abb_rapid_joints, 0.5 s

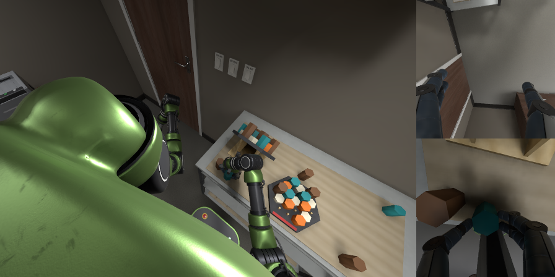R joints -42 5 103 34 -86 124, 371 122 72, 0 0 -100, 21 -98 0, 42, tips 0 -30 146, 12 29 147, -12 29 147. L joints 45 17 89 -37 -114 -64, 389 622 87, 15 19 -97, -98 18 -11, 126, tips 0 75 145, 12 -74 147, -12 -74 147. Torso joints 717. Base. Camera 88 46 849, 43 34 -84, 62 -78 0
T_ROB_R: MoveAbsJ [-41.7,4.9,102.7,34.3,-85.7,123.6], vmax, fine, tool0;
T_ROB_R: g_MoveTo 41.6;
T_ROB_R: Set_thumb [0.0,-29.7,145.7];
T_ROB_R: Set_index [11.5,28.8,146.9];
T_ROB_R: Set_middle [-11.5,29.2,146.7];
T_ROB_L: MoveAbsJ [45.1,17.4,89.2,-36.8,-113.9,-63.6], vmax, fine, tool0;
T_ROB_L: g_MoveTo 126.1;
T_ROB_L: Set_thumb [0.0,75.2,145.4];
T_ROB_L: Set_index [11.5,-74.1,146.5];
T_ROB_L: Set_middle [-11.5,-74.1,146.5];
Set_torso [716.9];
Set_base [0.0,0.0,0.0];

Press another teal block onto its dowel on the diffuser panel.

T_ROB_R: MoveAbsJ [-38.7,3.4,113.4,32.2,-91.9,131.7], vmax, fine, tool0;
T_ROB_R: g_MoveTo 23.0;
T_ROB_R: Set_thumb [0.0,0.7,133.7];
T_ROB_R: Set_index [11.5,5.4,139.8];
T_ROB_R: Set_middle [-11.5,6.3,139.8];
T_ROB_L: MoveAbsJ [45.1,17.3,89.3,-36.8,-114.0,-63.6], vmax, fine, tool0;
Set_base [0.0,0.1,0.0];
